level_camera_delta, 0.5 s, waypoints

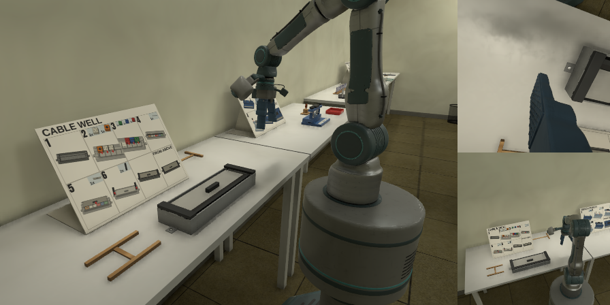R 124 288 1107, -6 99 -9, -52 -11 -84, 90. Base. Camera 469, 0 34 94, 100 0 0

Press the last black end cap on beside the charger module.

R500499501501500499500 B500500500
